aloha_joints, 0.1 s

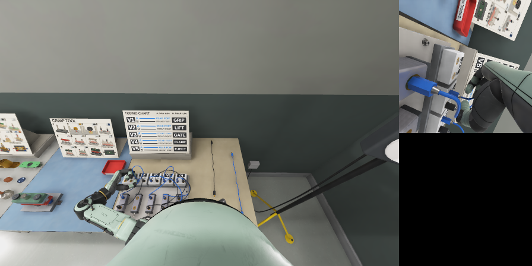R joints -71 25 59 -70 -95 23, 450 380 102, 37 -83 -41, 91 41 0, 9, tips 22 36 128, 23 77 131, 8 53 89, -13 49 80. Torso joints 705. Base. Head 0 49. Camera 108 0 903, 66 0 -75, 0 -100 0
[-1.241, 0.441, 1.021, -1.223, -1.657, 0.406, 0.08, 0.022, 0.036, 0.128, 0.023, 0.077, 0.131, 0.008, 0.053, 0.089, -0.013, 0.049, 0.080, 0.705, 0.000, 0.000, 0.000, 0.001, 0.851]

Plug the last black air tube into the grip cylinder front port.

[-1.253, 0.458, 1.015, -1.222, -1.671, 0.401, 0.08, 0.022, 0.036, 0.129, 0.023, 0.076, 0.131, 0.008, 0.053, 0.089, -0.013, 0.049, 0.079, 0.705, 0.000, 0.000, 0.000, 0.002, 0.852]
